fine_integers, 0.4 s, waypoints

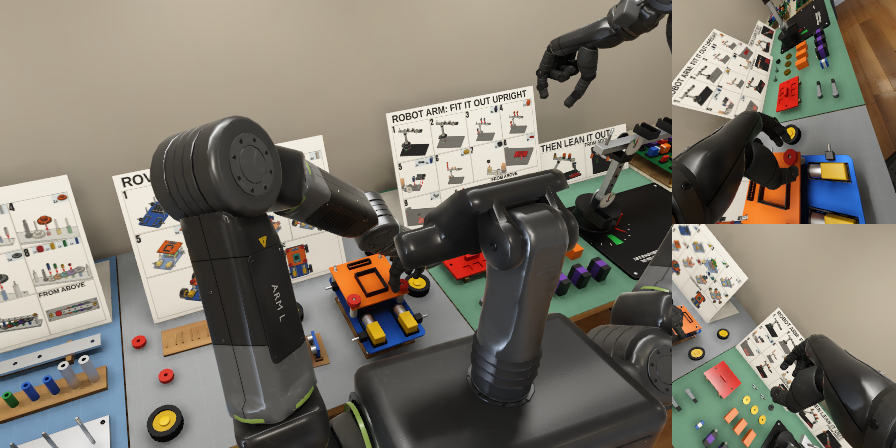R 460 -351 410, 0 0 -100, 91 42 0, 17, tips 15 24 124, 15 69 126, 7 44 74, -10 40 66, -21 40 59. L 385 -60 115, 0 1 -100, -52 86 1, 39, tips 15 -20 125, 24 -73 125, 6 -74 126, -10 -40 66, -21 -39 60. Base. Camera -156 249 758, 73 -23 -64, -30 -95 0
46017,-35096,40961,-16893,-26456,-39,1728,1536,2423,12408,1545,6940,12569,652,4363,7380,-981,4001,6583,-2089,3957,5936,38545,-5969,11485,-8442,30238,110,3856,1494,-1970,12475,2404,-7298,12517,612,-7355,12553,-1024,-3981,6644,-2117,-3891,5979,0,0,0

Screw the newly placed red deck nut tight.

46115,-34999,40912,-16894,-26459,-28,1795,1579,2379,12465,1532,6842,12536,645,4373,7385,-988,4012,6582,-2104,3923,5995,38675,-5779,11446,-11818,29083,56,3873,1495,-1888,12425,2402,-7301,12515,611,-7370,12558,-1030,-3985,6652,-2099,-3883,5977,-6,-2,-1
